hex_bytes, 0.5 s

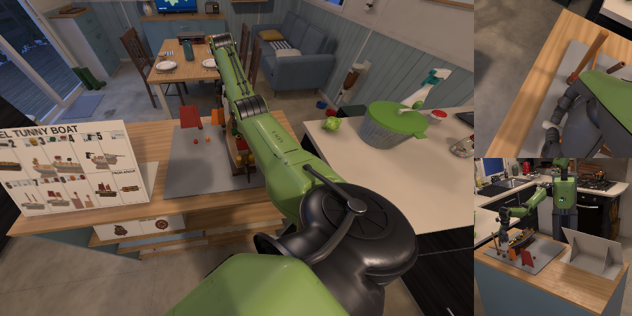R -70 400 673, -55 82 13, 83 54 10, 0, tips 18 35 107, 19 55 108, 6 45 64, -10 42 57. Base. Head -37 52. Camera 566, 0 79 62, 100 0 0

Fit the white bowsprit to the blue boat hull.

84FA539A17D277E70BFFF800800800800800800800800800800800800800800800800800
